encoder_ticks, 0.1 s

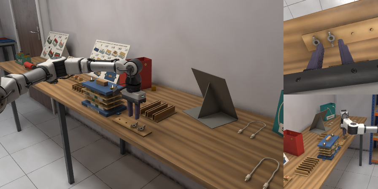R joints -20 93 87 93 -94 -93 -64, 725 -242 73, -2 -1 -100, 14 99 -1, 33. Torso joints 555. Base. Camera -11 -850 550, 74 56 -37, 60 -80 -1
1815,3105,3035,3105,974,991,1315,33,555,0,0,2048

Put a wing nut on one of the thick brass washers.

1812,3102,3039,3112,984,998,1304,33,555,0,0,2048
